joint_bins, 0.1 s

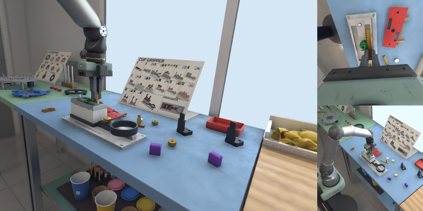R joints 32 19 33 113 -13 52 -82, 485 -28 106, 0 0 -100, 100 1 0, 9. Torso joints 475. Base. Camera 116 -573 246, 79 56 -25, 59 -80 8

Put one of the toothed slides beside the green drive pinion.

128 128 128 129 128 127 128 0 128 128 128 128
